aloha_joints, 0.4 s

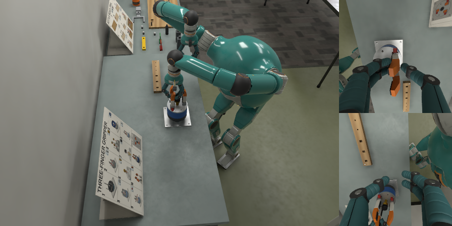R joints 154 90 -71 134 -39 102 125, 277 -202 262, -1 -1 -100, -77 64 0, 26, tips 0 -22 145, 12 21 147, -12 21 147. L joints 147 32 -85 73 -64 93 31, 504 -76 209, 3 -1 -100, 74 -67 3, 21, tips 0 20 145, 12 -18 146, -12 -19 147. Torso joints 334. Base. Camera 1118 595 1153, -43 -48 -77, -75 66 0
[2.558, 0.551, -1.482, 1.268, -1.123, 1.623, 0.534, 0.17, 0.000, 0.020, 0.145, 0.012, -0.018, 0.146, -0.012, -0.019, 0.147, 2.695, 1.565, -1.235, 2.337, -0.689, 1.788, 2.176, 0.21, 0.000, -0.022, 0.145, 0.012, 0.021, 0.147, -0.012, 0.021, 0.147, 0.334, 0.000, 0.000, 0.000]

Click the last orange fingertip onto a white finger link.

[2.567, 0.548, -1.477, 1.252, -1.117, 1.637, 0.527, 0.21, 0.000, 0.022, 0.145, 0.012, -0.021, 0.147, -0.012, -0.021, 0.147, 2.695, 1.565, -1.234, 2.337, -0.689, 1.788, 2.176, 0.21, 0.000, -0.022, 0.145, 0.012, 0.022, 0.147, -0.012, 0.021, 0.147, 0.334, 0.000, 0.000, 0.000]
